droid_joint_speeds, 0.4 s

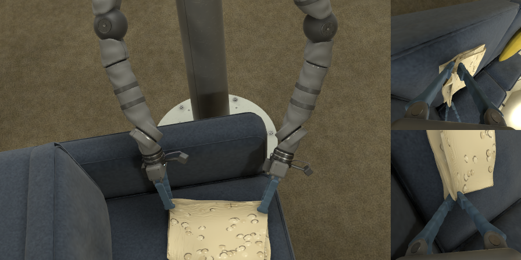R joints 41 -5 -91 24 62 -23 -56, 571 32 492, 38 29 -88, 87 22 45, 3. L joints 12 30 -53 49 50 8 -77, 507 316 467, 72 -20 -67, 70 18 70, 5. Camera 1407 499 2091, -56 -23 -79, -27 96 -9

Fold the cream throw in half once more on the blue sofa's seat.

[-0.01, 0.01, 0.02, -0.01, 0.08, 0.00, -0.09, 1.00, 0.08, -0.03, -0.18, -0.14, -0.04, 0.12, 0.11, 1.00]
